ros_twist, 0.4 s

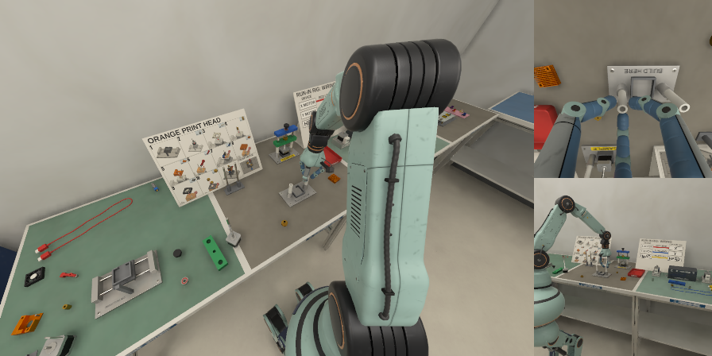R 393 -246 90, 0 2 -100, 50 87 2, 20, tips 0 -19 146, 14 10 147, -16 9 147. Base. Head -31 48. Camera 41 169 652, 57 -34 -74, -52 -86 0

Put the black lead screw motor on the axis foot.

twist: {linear: {x: -0.001, y: 0.001, z: 0.011}, angular: {x: 0.00, y: 0.00, z: 0.00}}
gripper: {position: 0.031}
thumb: {thumb_x: 0.000, thumb_y: 0.004, thumb_z: 0.000}
index: {index_x: -0.003, index_y: -0.004, index_z: 0.000}
middle: {middle_x: 0.002, middle_y: 0.001, middle_z: 0.000}
cmd_vel: {linear: {x: 0.000, y: 0.000}, angular: {z: 0.000}}
head: {pan: 0.00, tilt: 0.00}
